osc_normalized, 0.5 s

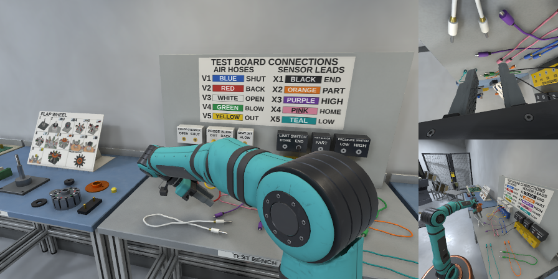R 549 272 102, 13 -76 -64, 99 17 1, 29. Base. Camera -167 163 563, 93 14 -33, 14 -99 -1

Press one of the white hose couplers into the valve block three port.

[0.040, -0.065, -0.251, -0.004, 0.002, -0.031, 0.48, 0.000, 0.000, 0.000]
